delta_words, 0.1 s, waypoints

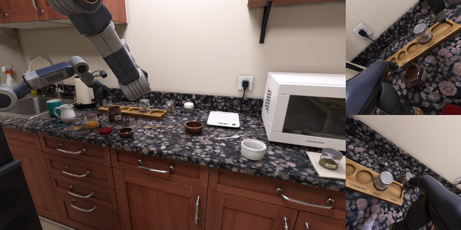R -191 216 1003, 1 100 -2, 53 1 85, 79, tips 15 -1 124, 23 94 126, 6 94 125, -10 40 66, -21 39 60. L -374 283 957, 0 100 1, -26 1 -97, 75, tips 15 -2 125, 24 -92 125, 6 -92 126, -10 -40 66, -21 -40 59. Base. Camera 409, 0 35 94, 100 1 0

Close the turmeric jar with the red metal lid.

R down 1 tipaway 0 open 1t500499500i500500500m500500500r500500500l500500500 L right 22 down 35 near 78 cw 4 open 1t500500500i500500500m500500500l500500500 B500500500
